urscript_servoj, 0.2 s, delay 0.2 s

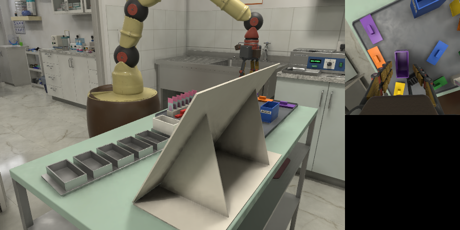R joints -6 16 23 85 0 56 45, 633 58 971, 0 0 -100, -63 -77 0, 64. Torso joints 156. Base. Camera 654 -1190 1226, -28 90 -32, 95 30 0
servoj([-0.0962, 0.2743, 0.4097, 1.4826, -0.0044, 0.9695, 0.7854])
rq_move(131)
set_torso([0.156])
set_base([0.000, 0.000, 0.0000])

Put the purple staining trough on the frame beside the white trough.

servoj([-0.0957, 0.2788, 0.4138, 1.4830, -0.0045, 0.9605, 0.7851])
